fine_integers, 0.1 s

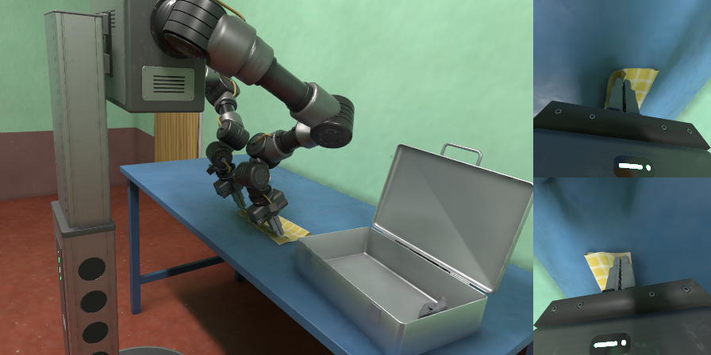R 392 -155 42, 48 -5 -88, -88 -4 -47, 2. L 405 94 39, 46 2 -89, 89 4 46, 2. Base. Camera -268 -1038 541, 54 79 -29, 84 -54 8
39235,-15500,4164,-19935,19411,-5611,154,40549,9400,3923,19154,19966,4926,214,0,0,0

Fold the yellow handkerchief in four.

39082,-15537,2785,-19931,19401,-5582,0,40461,9396,2693,19166,19958,4924,509,-1,0,1
